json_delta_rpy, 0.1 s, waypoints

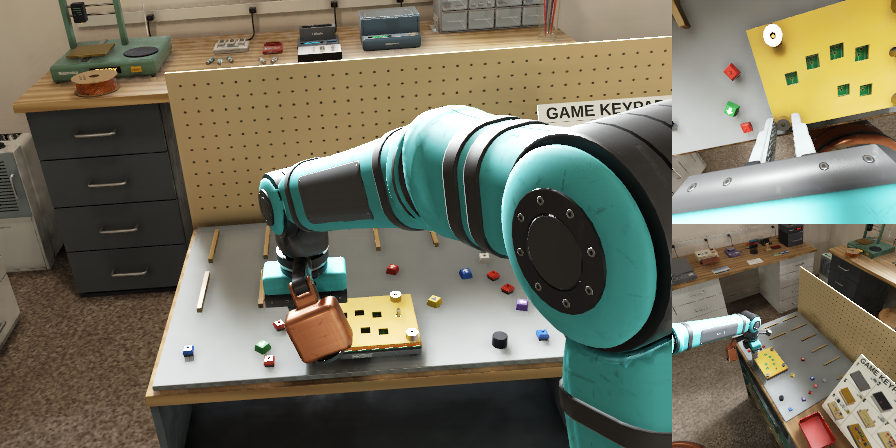R 722 23 786, 0 1 -100, -39 -92 -1, 22. Base. Camera -30 287 1412, 81 -34 -49, -42 -91 -6

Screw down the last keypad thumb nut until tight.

{"arm": {"position": {"x": 0.9, "y": 0.7, "z": 0.2}, "rotation": {"roll": -0.1, "pitch": 0.1, "yaw": 11.1}}, "base": {"forward": -0.4, "left": -0.3, "turn_left": 0.0}}
